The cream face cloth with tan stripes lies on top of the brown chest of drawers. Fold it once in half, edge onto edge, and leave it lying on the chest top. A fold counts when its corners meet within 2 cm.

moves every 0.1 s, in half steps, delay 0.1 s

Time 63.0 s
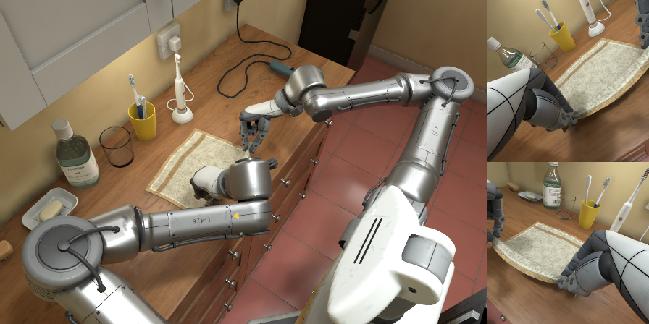C553 R518701413487591461405500532000t517541635i518559637m507548568r489547560e636654423 L495701371500600499578500438000t517456635i517438636m507451567r489453560e443634302

R451486527t502515495e453552535 L451488527t502485495
R447498529t502515495e443580538 L447498529t502485495
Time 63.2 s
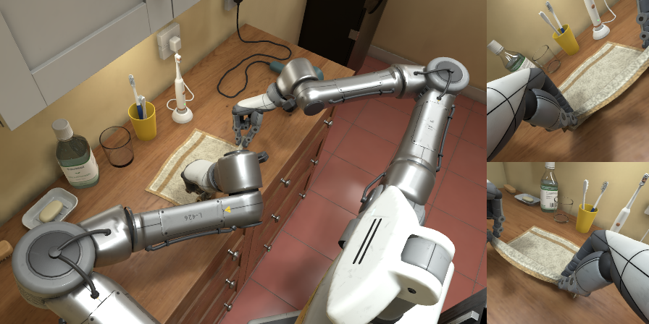C553 R513699416487591462405500532000t517541635i518559637m507548568r489547560e631652426 L489699373500600499578499438000t517456635i517438636m507451567r489453560e441634300

R436510533t502515495 L436512533t502485495
R434524529t502515495 L435526532503500499500t502485495
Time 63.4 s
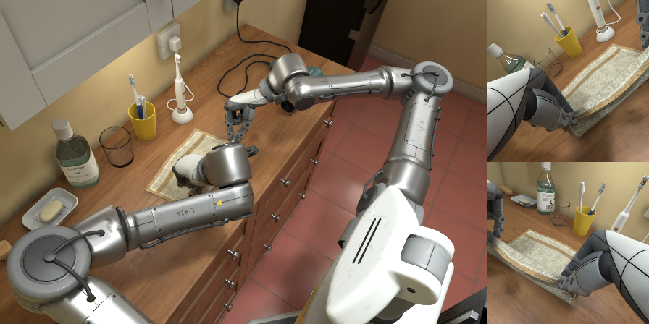C553 R506698420487591461405500532000t517541635i518559637m507548568r489547560e625660430 L483698378500600499578499438000t517456635i517438636m507451567r489453560e440635299

R440534526t502515495 L441534528t502485495
R456536520t502515495 L455536522t502485495e490528497
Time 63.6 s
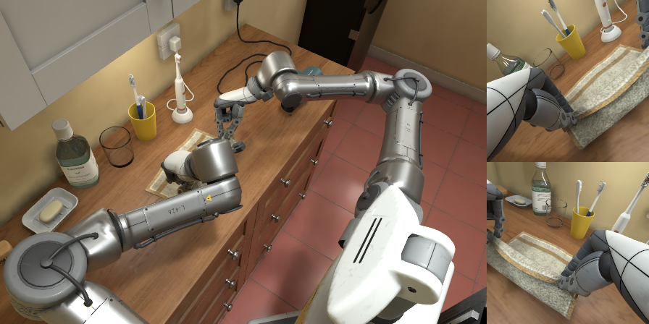C553 R499701424488591461405501531000t517541635i518559637m507548568r489547560e617668433 L476701382501600499578499438000t517456635i517438636m507451567r489453560e438638297

R470532514501502503500t502515495 L470534514t502485495
R485522508t502515495 L483524507t502485495
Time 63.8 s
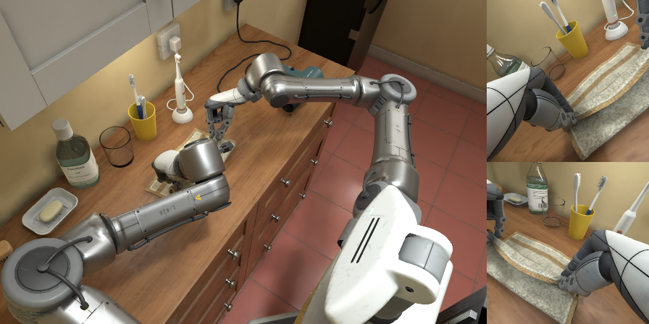C553 R494704426488591461405501531000t517541635i518559637m507548568r489547560e612674435 L471704384501600499578499438000t517456635i517438636m507451567r489453560e437641297

R495510502t502515495 Lt502485495
Rt502515495 Lt502485495
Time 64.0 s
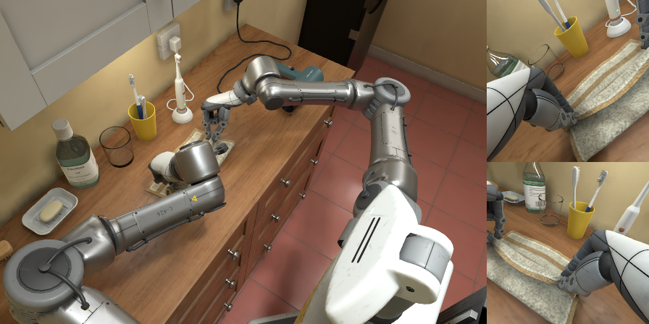C553 R491708427487591461405500532000t517541635i518559637m507548568r489547560e610677435 L468708386501600500578499438000t517456635i517438636m507451567r489453560e436643297

Rt502515495 L500498496t502485495
Rt502515495 Lt502485495
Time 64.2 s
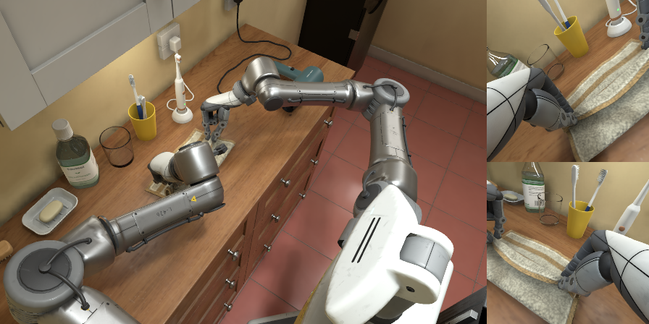C553 R491708428487591461405500532000t517541635i518559637m507548568r489547560e610677435 L468708386501600500578499438000t517456635i517438636m507451567r489453560e436643297

R492500503t502515495 L492502503t502485495
R474506512t502515495 L477506511t502485495
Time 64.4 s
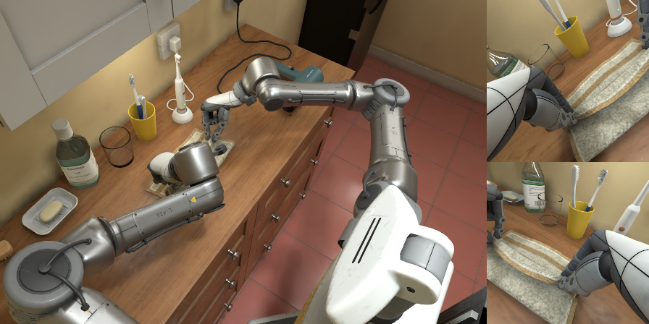C553 R491708427487591461405500532000t517541635i518559637m507548568r489547560e610677435 L468708386501600500578500438000t517456635i517438636m507451567r489453560e436643296

R462510517t502515495 L468508515t502485495
R468510515t502515495 L471510512t502485495
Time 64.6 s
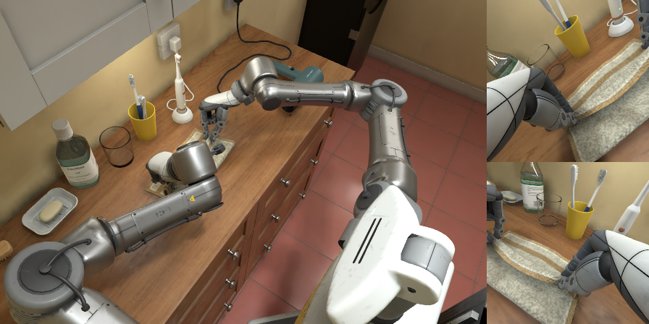C553 R490708428486591461405499532000t517541635i518559637m507548568r489547560e607679436 L467709386501600500578500438000t517456635i517438636m507451567r489453560e436644296

R480506508t501512496i501488496m500500501r500499501 L483506507t502488496i502510496m500500501r500501501
R493500501t500503498i500497498m500499505r500498504 Lt500498498i501502498m500501505r500502504
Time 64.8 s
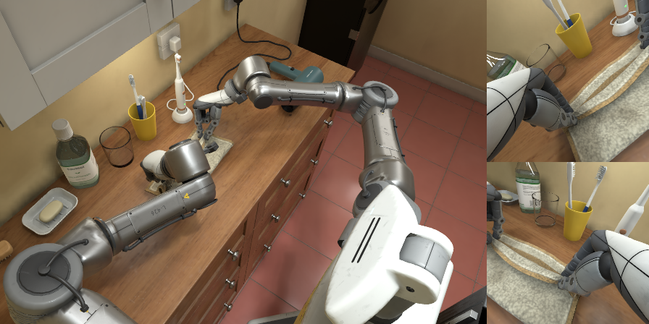C553 R485710431487591461405500532000t517541635i518559637m507548568r489547560e603681436 L462710389501600500578499438000t517456635i517438636m507451567r489453560e435645296

Rt499492499i499509499m500500506r500497507 Lt498510499i499494499m500501509r500503507
Rt498489499i499512499m500498509r500499506 Lt498514499i499491500m500501509r500501506
